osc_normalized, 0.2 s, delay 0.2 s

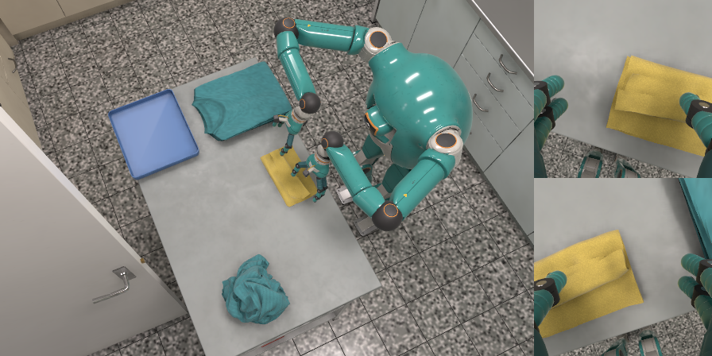R 484 -122 127, 41 -10 -91, -28 -96 -2, 106, tips 0 -62 145, 12 61 146, -12 61 147. L 482 90 124, 41 11 -91, 29 -96 1, 107, tips 0 63 146, 12 -62 147, -12 -61 147. Base. Camera 888 680 1794, -16 -37 -92, -91 41 -1

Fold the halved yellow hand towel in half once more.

[0.000, 0.000, 0.000, 0.000, 0.000, 0.000, -0.75, 0.000, 0.000, 0.000, 0.000, 0.000, 0.000, 0.000, 0.000, 0.000, 0.003, 0.001, -0.001, 0.005, -0.003, -0.001, -0.74, 0.000, 0.000, 0.000, 0.000, 0.000, 0.000, 0.000, 0.000, 0.000, 0.000, 0.000, 0.000]
